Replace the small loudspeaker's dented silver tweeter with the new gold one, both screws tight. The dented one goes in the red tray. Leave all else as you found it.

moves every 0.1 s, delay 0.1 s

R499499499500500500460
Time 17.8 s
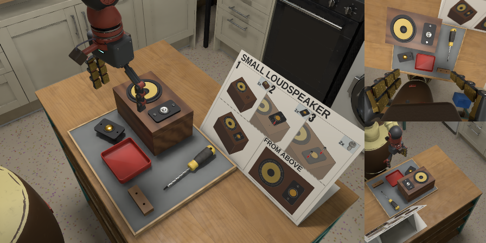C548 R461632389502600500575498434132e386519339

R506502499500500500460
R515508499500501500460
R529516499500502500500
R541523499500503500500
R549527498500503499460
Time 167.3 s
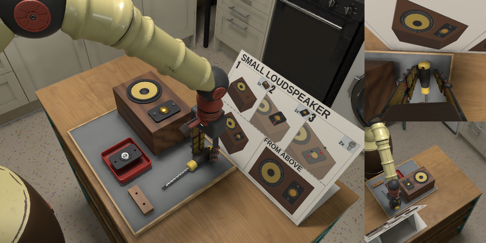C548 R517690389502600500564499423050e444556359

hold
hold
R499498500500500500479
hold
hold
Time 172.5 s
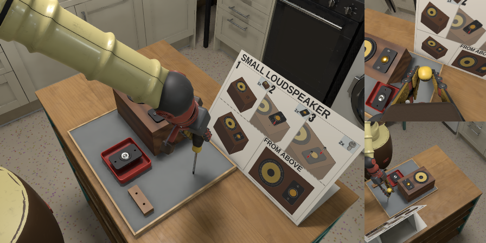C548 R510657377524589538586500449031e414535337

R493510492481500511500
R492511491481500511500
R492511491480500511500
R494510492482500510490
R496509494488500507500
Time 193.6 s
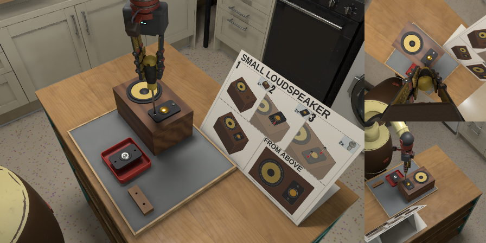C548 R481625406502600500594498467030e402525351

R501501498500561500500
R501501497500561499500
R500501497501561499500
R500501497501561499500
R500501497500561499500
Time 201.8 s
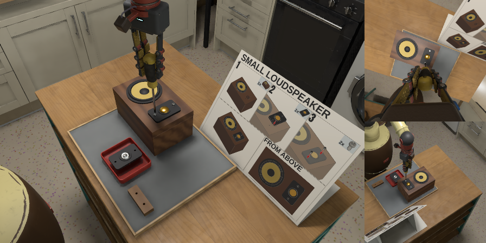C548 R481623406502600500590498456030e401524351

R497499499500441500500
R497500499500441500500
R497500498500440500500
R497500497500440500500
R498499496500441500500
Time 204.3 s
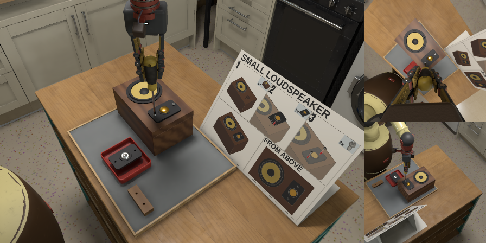C548 R481625406502600500599498487030e402525351

R500502499501528500500
R500502499500528500500
R500502499500528500500
R499501499501528499500
R499501498501528499500
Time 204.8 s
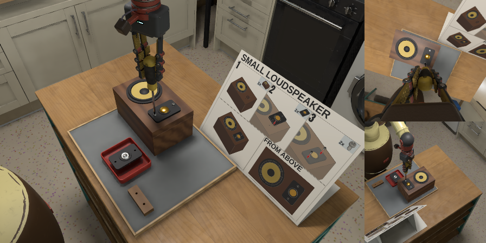C548 R480625407502600499581498442030e403525352

R500501498501529500500
R500501499501529500500
R500501499500528500500
R499498499500493500500
hold
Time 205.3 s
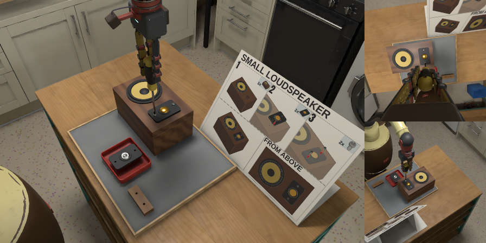C548 R480625408502600499546498411031e402525351

hold
hold
hold
R499492499
R500486499500497500500
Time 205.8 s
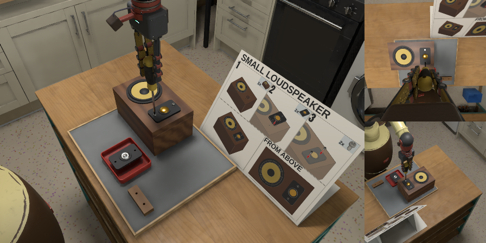C548 R480625407502600499558498419031e402525351

R502484501500484500500
R504487503500469500500
R507492506500457500500
R508495507500451500500
R507497506500449500500
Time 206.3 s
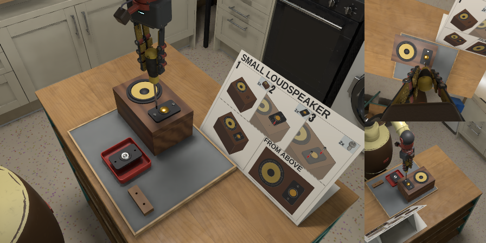C548 R482620408502600500585498447031e403525351

R506496506500448500500
R506495505500448500500
R507495505500448500500
R507496505501448500500
R507496506501448500500
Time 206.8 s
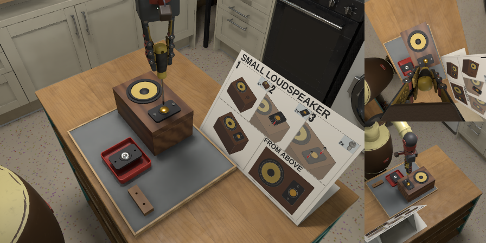C548 R489618410501600501593499536031e407526354

R507496506501448499500
R507495506500448499500
R506496506500448499500
R506497505500452500500
R504502503500469500500
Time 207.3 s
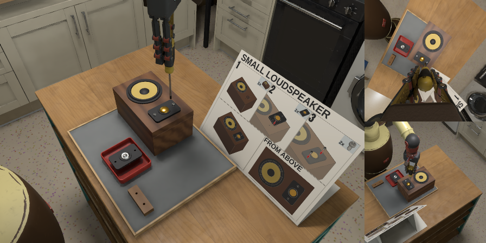C548 R496617415499600502526499597031e410528357

R501508500
R499509499
R499505499501500500500
R499502499
R499501499
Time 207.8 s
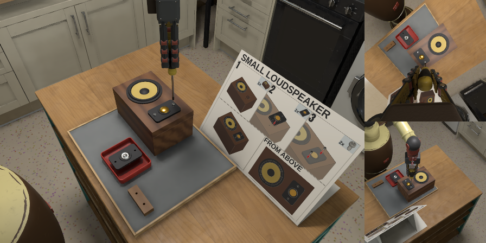C548 R498621417499600502499498600031e411529358

hold
hold
R499498499
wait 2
R499500499
R499502500
R499505500
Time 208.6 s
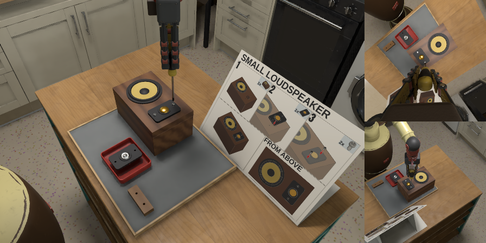C548 R498621417499600502499498600031e412529358

R499505500
R499504499
R499503499
hold
hold
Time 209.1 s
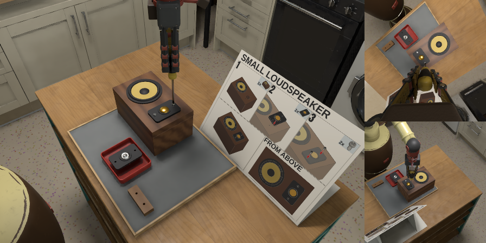C548 R498624417499600502499498600031e412530359

hold
R500499501501525500500
R500499502501550500500
R500499502501561500500
R501499502501562499500
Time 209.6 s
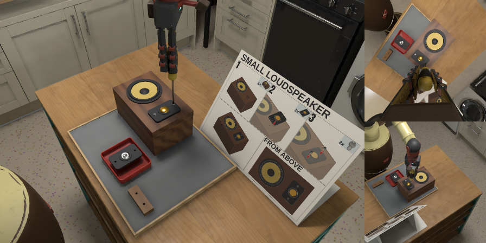C548 R498625417499600501532499595031e413530359

R501499501501562499500
R502499501501562500500
R502500500501562500500
R502500499501562500500
R501500498500562499500
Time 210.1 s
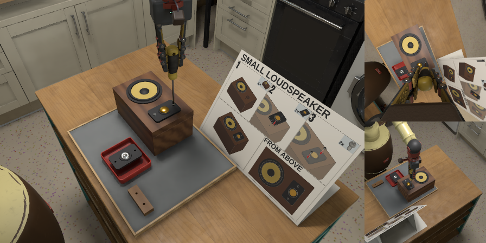C548 R495625416501600501599499513031e414531360

R501500498500563499500
R500500498500563500500
R501500497500562500500
R500500497501562500500
R499500497501562500500
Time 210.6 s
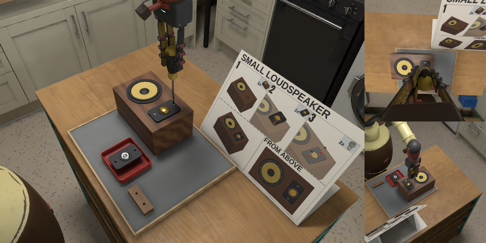C548 R494625418502600499555498416031e414531360

R499500497501562500500
R498500497501562500500
R498500497501562500500
R497500498501562500500
R497500499501563500500
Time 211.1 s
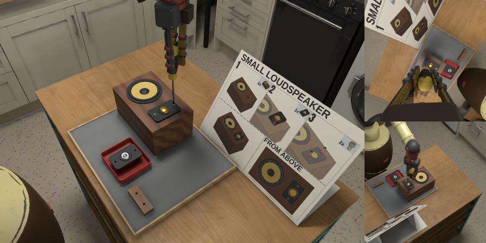C548 R495625420500600497449498414031e414531359

R497500499500563500500
R496500499500562499500
R496499499501558499500
R497495499501537499500
R498492499501511500500
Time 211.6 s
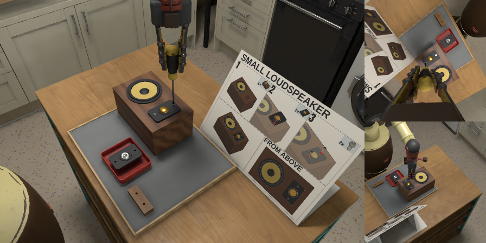C548 R497625421498600498400498507031e413530359

R499491499500479500500
R500495499500455500500
R501498499500443500500
R502499499500441500500
R502498500500440500500
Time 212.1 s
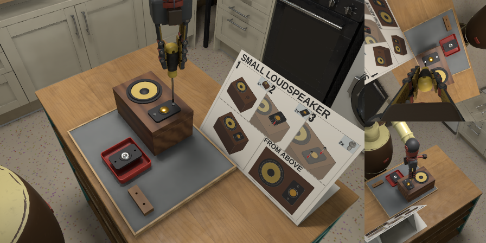C548 R496623421499600498406498467031e413530358

R501498501500440500500
R500498501500441500500
R499498502500441500500
R499498502500440500500
R499498502500440500500
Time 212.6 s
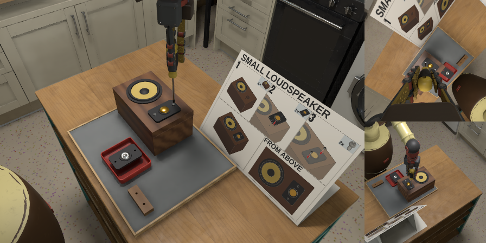C548 R494623419501600498484498401031e414530359

R499498502500441500500
R498498502500441500500
R497499501500440500500
R496499500500440500500
R496499500500441500500
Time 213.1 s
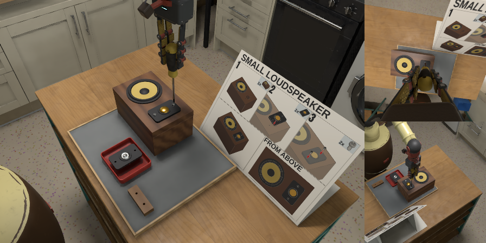C548 R494623417502600499579498439031e414531360

R496498500500441500500
R496499499500440500500
R496499498501440500500
R497499498501441500500
R497498497500441500500
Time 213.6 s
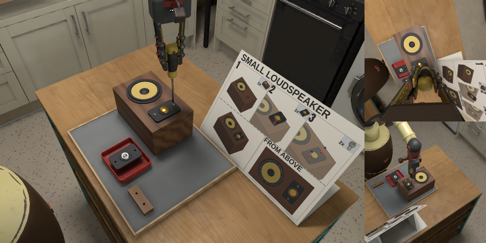C548 R496623416501600502592498540031e413530359

R498499497500440500500
R498500497500444500500
R498502498500464500500
R498503499
R499503499
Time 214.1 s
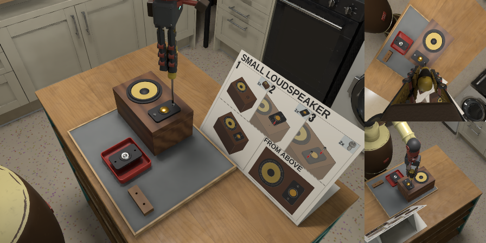C548 R498624417499600502522499598031e412530359

R499503499500500500500
hold
hold
R499499499
R499497499
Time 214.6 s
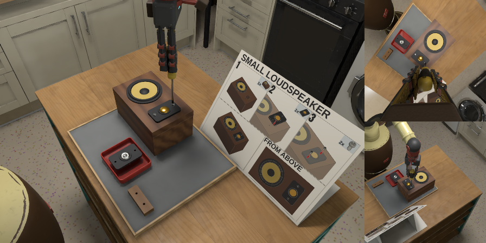C548 R497624417499600501519499598031e412530359

R500496499
R500496498
R500500498
R499504498
hold
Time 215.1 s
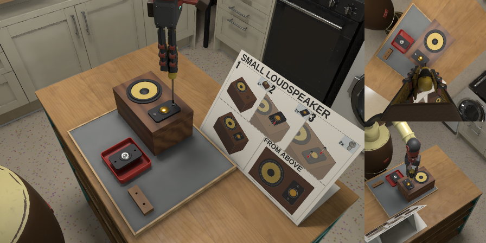C548 R498624417499600502520499598031e412530359

R499500500
hold
hold
hold
R499500500501523500500
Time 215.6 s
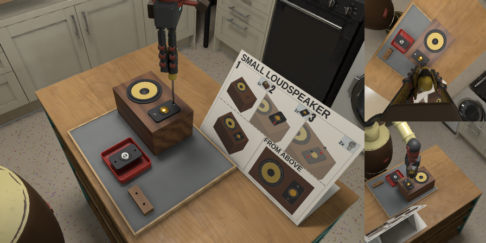C548 R498625417499600501520499598031e413530359

R499500501501547500500
R500500501501559500500
R501500501501560500500
R501500501501560500500
R501500500501560500500
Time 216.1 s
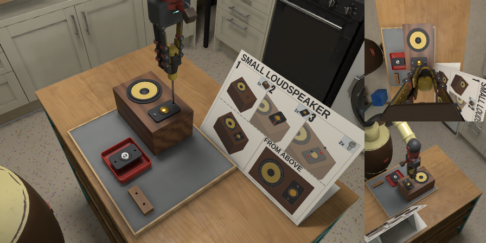C548 R496625416501600501587498550031e413530360

R502500500501561500500
R502500499500561500500
R502500499500560500500
R501500498500560500500
R501500497501560499500
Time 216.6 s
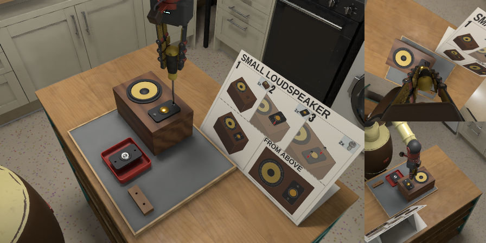C548 R494625417502600499585498448031e414531360

R500500497501560499500
R500500497500560500500
R500500497500560500500
R499500497500560500500
R498500497500560499500
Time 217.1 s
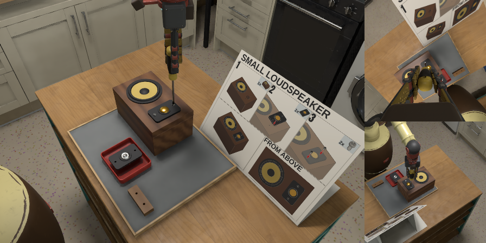C548 R494625419501600498495498400031e414531360

R498500498500560499500
R498500498501560500500
R498500498501560500500
R498500498501560499500
R497500499500560499500
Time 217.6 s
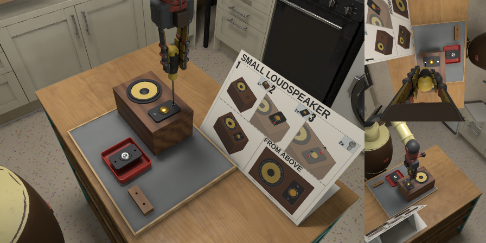C548 R496625421498600498410497457031e414531359

R497500499500556499500
R498496499500536499500
R499493499501511499500
R500492499501479499500
R501494499501455500500
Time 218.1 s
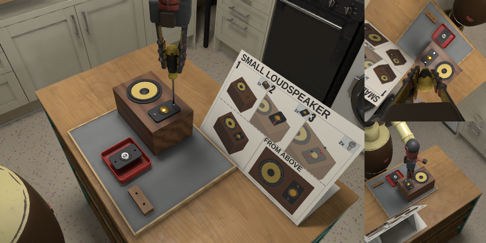C548 R497624420498600499401498515031e413530359

R500497500500443500500
R501498501500441500500
R501498501500440500500
R501498500500441500500
R500499500500441500500
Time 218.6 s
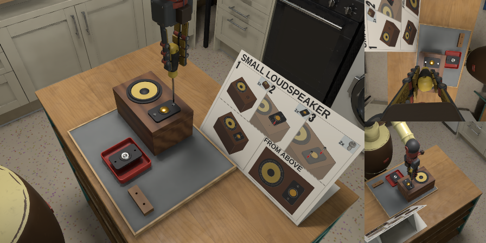C548 R495623421499600498436498423031e413530359

R499499501500441500500
R499498502500440500500
R498498502500440500500
R498498501500440500500
R498498501500441500500
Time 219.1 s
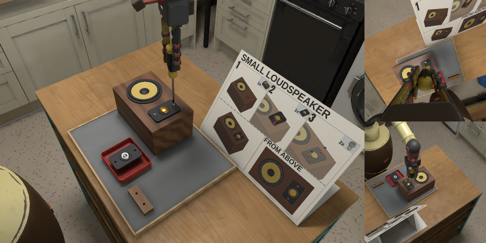C548 R493623418501600499537498407031e414531359

R498498500500441500500
R497498500500440500500
R497498500500440500500
R497498500501441500500
R497499499501441500500
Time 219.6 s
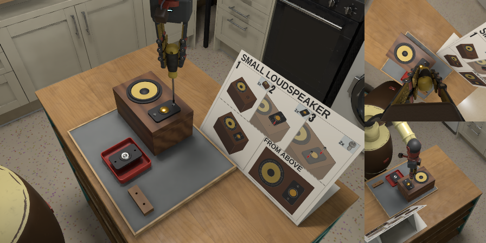C548 R495623416502600500599498487031e414530360

R496500498500440500500
R496500497500440499500
R497499498500440500500
R498499497500441500500
R499500497500445500500
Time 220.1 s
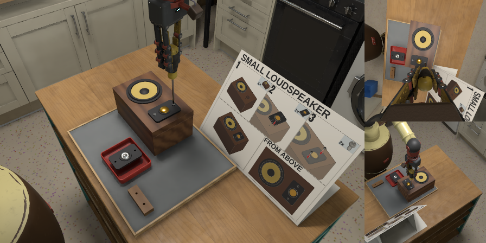C548 R497624416500600502558499581031e413530359

R499502498500464500500
R499503499
hold
R499502499
hold
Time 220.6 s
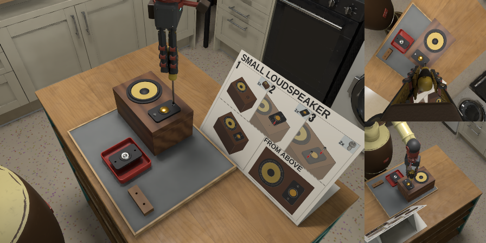C548 R498625417499600502520499598031e413530359

R499501499500500500500
R500501499500504500500
R500501500500524500500
R499501501500546500500
R499501501500557499500
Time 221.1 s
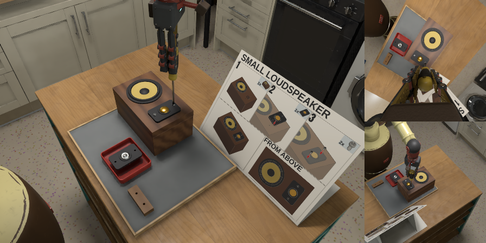C548 R498625416499600502541499591031e413530359

R500501501501560499500
R501501500501561500500
R502501500501561500500
R502501500501561500500
R501501499501561500500
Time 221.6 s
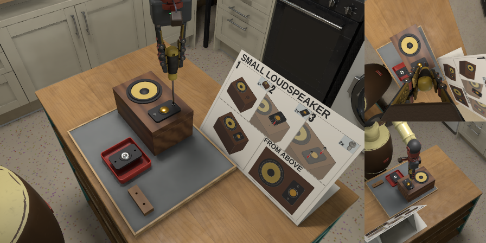C548 R495625416501600501600499509031e414531360

R501501498500560499500
R501500498500560499500
R501500498500561500500
R501500497501561500500
R500500497501560500500
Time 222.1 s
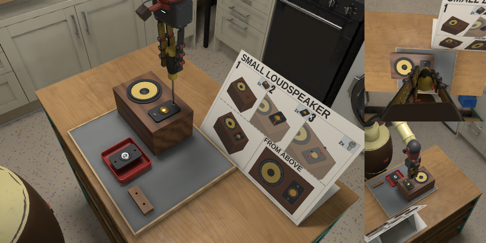C548 R494625418502600499556498417031e414531360

R500500497500560499500
R499500497500561499500
R499500497500561500500
R498500497501560500500
R498500498500560499500
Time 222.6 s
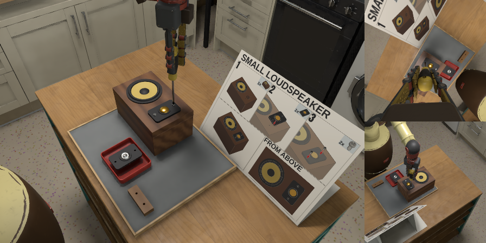C548 R494625420500600497454498411031e414531359

R498500499500560499500
R498500499500561499500
R498500499501561499500
R497500499501556499500
R498496499501536499500
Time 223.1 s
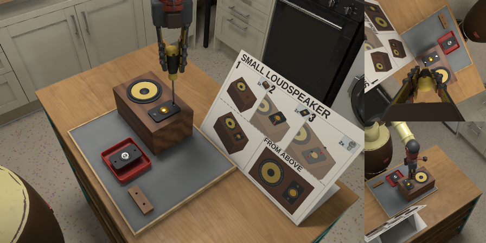C548 R497625421498600498400498498031e414531359

R499492499500511499500
R500492500500479499500
R500495500500455500500
R500498499500443500500
R501498500500441500500
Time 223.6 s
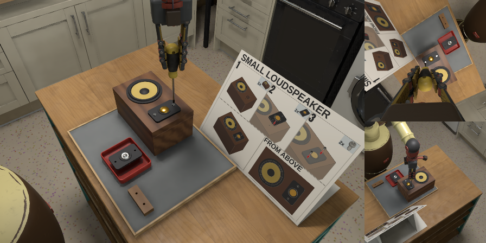C548 R496623421499600498403498477031e413530359

R501498500500441500500
R500498501500441500500
R500498501500440500500
R499498501500440500500
R499498501500440500500
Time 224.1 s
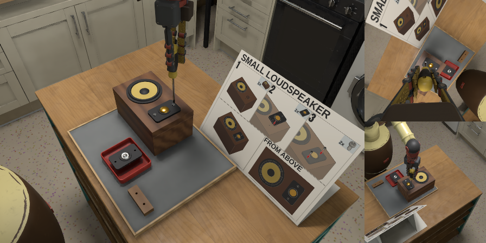C548 R494623420501600498473498404031e413530359

R499498501500441500500
R499498501500441500500
R498498501500440500500
R497498500500440500500
R497498500500441500500
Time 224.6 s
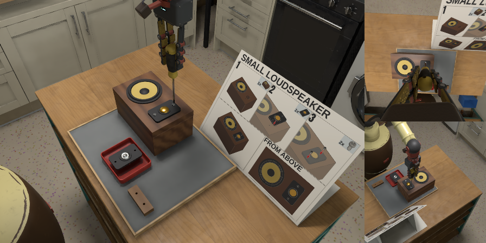C548 R494623417502600500572498431031e414530359

R497499500500441500500
R497499500500440500500
R497499499500440500500
R497499498500440500500
R497499497500441500500
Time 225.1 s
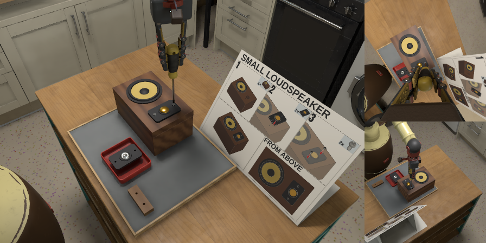C548 R496624416501600502595499530031e413530359

R497499498500441500500
R497499498500440500500
R498500498500444500500
R498502498501464500500
R499504498
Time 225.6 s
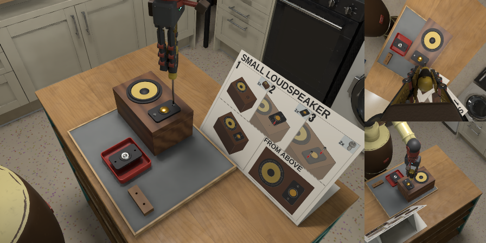C548 R498624417499600502525499597031e413530359

hold
R499501500500500500500
hold
hold
R500500500501524500500
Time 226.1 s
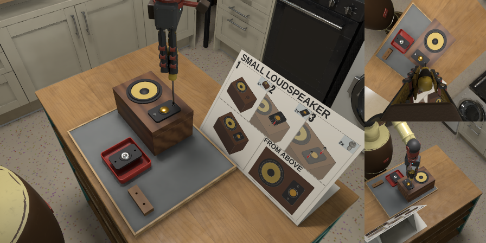C548 R498625417499600501520499598031e413530359

R500500501501548500500
R500501501500559500500
R500501501500560500500
R501501501501561500500
R501501500501561500500
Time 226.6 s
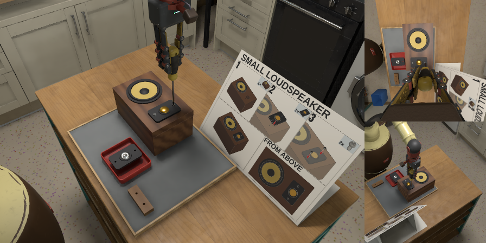C548 R496625416501600501587499550031e413531360

R502501500500561500500
R501501499500561500500
R501500499500561500500
R501500498501560499500
R501500497501560500500
